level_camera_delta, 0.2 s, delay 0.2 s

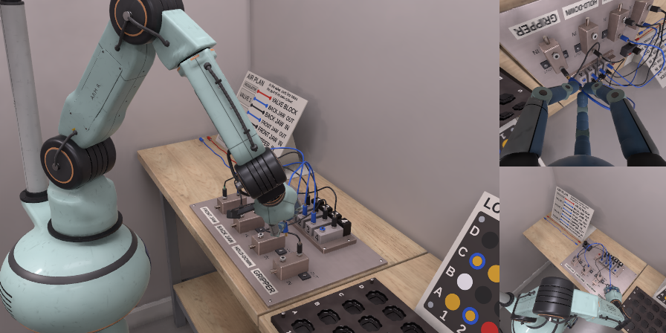R 65 590 944, 21 76 61, 24 -65 72, 8, tips 0 -16 147, 9 5 148, -9 4 147. Camera 755, -1 44 90, 100 2 0

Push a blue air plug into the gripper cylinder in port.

R498512500505502499497t500501499i498499499m501499499
